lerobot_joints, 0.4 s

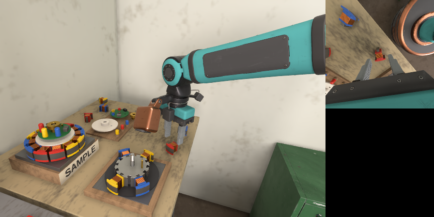R joints 15 -15 125 0 70 -92, 466 -113 60, 0 0 -100, -97 22 0, 47. Base. Camera 215 364 408, 49 -77 -42, -83 -56 6
{"j1.pos": 15.5, "j2.pos": -15.2, "j3.pos": 124.8, "j4.pos": -0.2, "j5.pos": 70.5, "j6.pos": -92.4, "grip.pos": 43, "forward.pos": 0.0, "left.pos": 0.0, "turn_left.pos": 0.0}

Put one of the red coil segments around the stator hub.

{"j1.pos": 15.8, "j2.pos": -15.0, "j3.pos": 125.2, "j4.pos": -0.2, "j5.pos": 69.7, "j6.pos": -92.7, "grip.pos": 43, "forward.pos": 0.1, "left.pos": -0.1, "turn_left.pos": 0.0}
